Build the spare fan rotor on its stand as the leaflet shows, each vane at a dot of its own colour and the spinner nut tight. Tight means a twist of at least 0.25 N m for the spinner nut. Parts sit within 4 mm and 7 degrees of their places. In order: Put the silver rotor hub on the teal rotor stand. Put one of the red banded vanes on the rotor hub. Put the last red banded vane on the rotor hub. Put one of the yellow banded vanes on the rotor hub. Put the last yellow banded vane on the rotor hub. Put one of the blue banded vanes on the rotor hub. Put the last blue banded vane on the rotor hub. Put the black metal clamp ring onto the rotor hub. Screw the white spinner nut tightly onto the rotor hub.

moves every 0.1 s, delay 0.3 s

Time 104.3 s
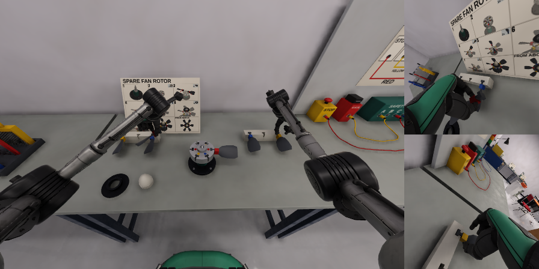C543 R601617376500600500600500502019t515523624i515571626m506543574r490541565l479539559e578572290 L450602357497600499575501434002t516464624i516440625m507455563r490457556l478458551e414576280 E500539

L527499489499518500500
L527500488499518499500
L527501488500518500500e499500499
L527501488500518500500e499499499
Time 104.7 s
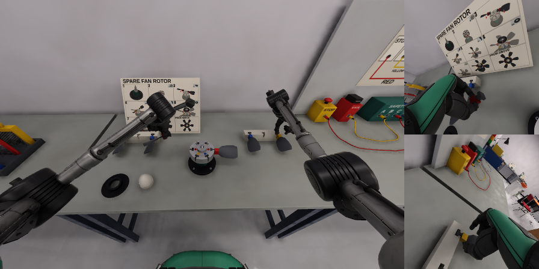C543 R601617376500600500600500502019t515523624i515571626m506543574r490541565l479539559e578572290 L462601352496600499554501416002t516464624i516440625m507455563r490457556l478458551e414577279 E500539

L527501488500518500500
L527503488499519500500
L526505488499518500500
L522505490500515500500
